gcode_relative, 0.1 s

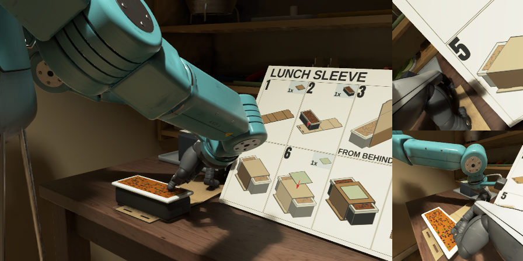R 360 117 58, -57 30 -76, 45 89 1, 0, tips 21 44 80, 17 48 125, 6 44 74. L 491 245 2, -14 -10 -99, -81 -56 17, 26, tips 17 -19 107, 16 -77 107, 7 -43 75. Base. Camera 237 -647 310, 21 96 -19, 98 -22 -1

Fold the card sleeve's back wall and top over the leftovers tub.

T2 G91 G1 X-2.8 Y-1.0 Z1.3 A0.0 B0.0 C0.0 S25.1
